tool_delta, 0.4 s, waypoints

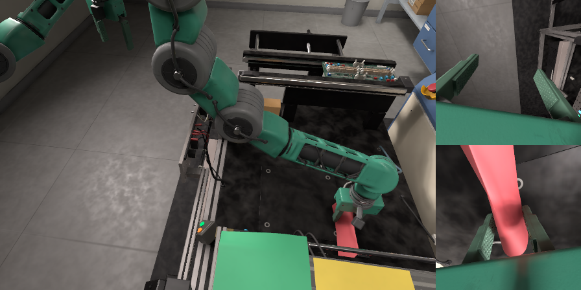R 391 793 399, 0 100 0, -99 0 13, 47. L -340 456 879, 2 100 2, 87 -1 -50, 104. Base. Camera 1411, 0 74 67, 100 0 0

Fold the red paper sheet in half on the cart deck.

R500500503500500500491 L500500500 B500500500
